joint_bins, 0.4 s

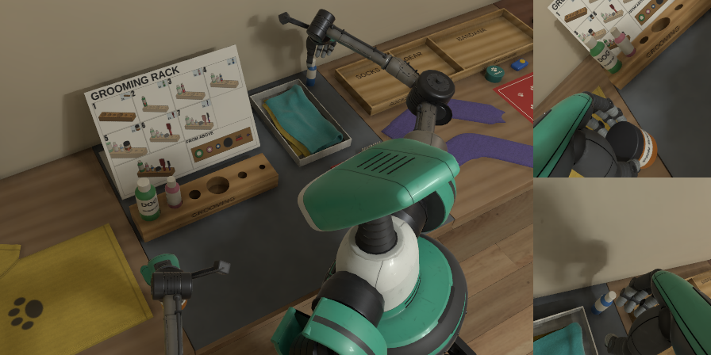R joints 97 85 -74 84 54 -88 77, 500 -641 160, 9 3 -100, 19 -98 -1, 38, tips 15 20 124, 21 74 125, 4 73 125, -13 73 122, -28 75 110. L joints 134 80 -114 135 89 -56 18, 430 178 138, 0 0 -100, -77 63 0, 50, tips 15 -17 124, 21 -81 125, 4 -82 125, -13 -75 122, -28 -77 110. Torso joints 177. Base. Camera -15 642 1272, 29 -57 -77, -88 -48 3

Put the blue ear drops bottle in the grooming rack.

150 111 95 84 128 146 123 96 128 129 128 128 127 128 128 127 128 128 128 128 128 128 128 130 128 129 128 130 126 128 92 128 128 128 128 128 128 128 128 128 128 128 128 128 128 128 126 128 128 128
